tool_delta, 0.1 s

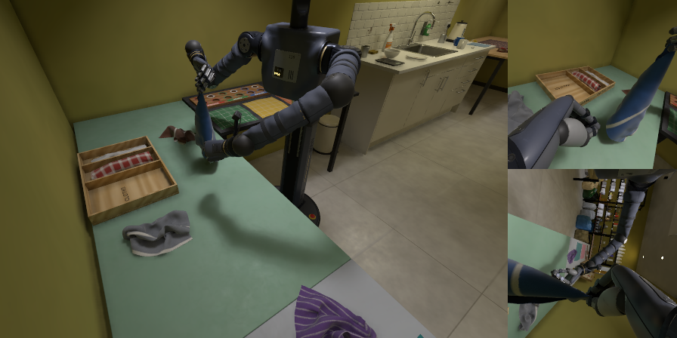R -208 356 974, -27 53 -80, 92 -9 -37, 0, tips 14 45 124, 20 52 126, 4 48 125, -12 47 122, -28 49 110. L -137 534 817, -4 65 76, 100 -1 6, 0, tips 13 -47 123, 21 -52 126, 4 -51 125, -12 -50 122, -27 -53 109. Base. Camera 732, 1 61 79, 100 -2 0

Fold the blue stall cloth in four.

R500500500500500500501t503519492i499485494m501496497r500501500l501500500 Lt503485493i499512495m501505497r500500500l500500500 B500500500
